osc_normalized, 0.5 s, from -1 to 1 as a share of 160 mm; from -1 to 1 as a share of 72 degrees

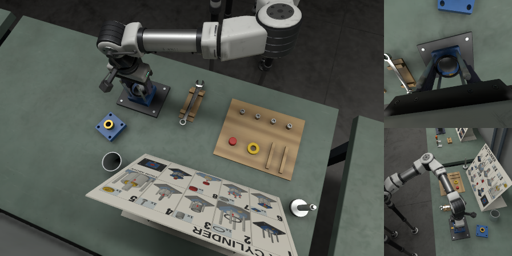R 688 -225 68, 0 0 -100, 0 -100 0, 60. Base. Camera 970 97 747, -29 -16 -94, -35 94 -5

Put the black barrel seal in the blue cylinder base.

[0.000, 0.000, 0.000, 0.000, 0.000, 0.000, -0.36, 0.000, 0.000, 0.000]
